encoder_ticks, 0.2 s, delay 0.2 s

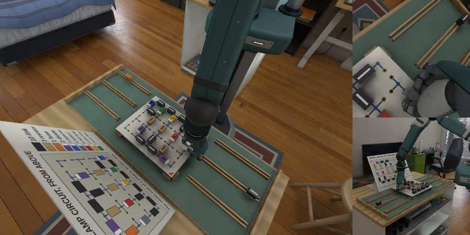R joints -4 52 100 29 -75, 531 6 73, -11 -59 -80, 15 78 -60, 11, tips 18 49 120, 22 73 99, 5 76 105. Torso joints 716. Base. Camera 785 68 599, -53 -20 -83, -43 90 5
2000,2635,3181,2375,1194,11,18,49,120,22,73,99,5,76,105,716,0,0,2048

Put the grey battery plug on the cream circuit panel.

1999,2637,3180,2374,1201,0,19,57,116,22,72,99,5,75,104,716,0,0,2048
